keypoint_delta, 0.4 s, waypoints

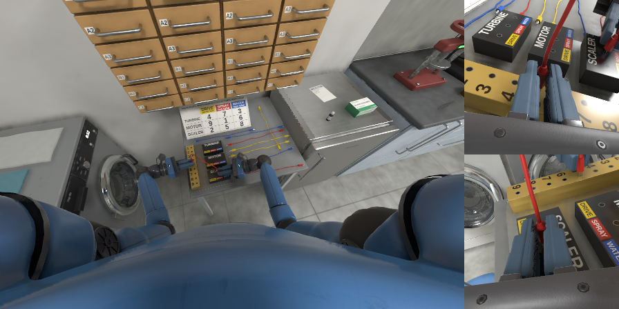R -61 731 323, -95 30 -9, -9 0 100, 12. L -219 732 377, 88 25 40, 42 0 -91, 12. Base. Camera 794, 0 86 50, 100 0 0

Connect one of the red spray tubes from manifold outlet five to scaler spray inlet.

R500507501499502512501502488 L499507501495502511505501490 B500500500
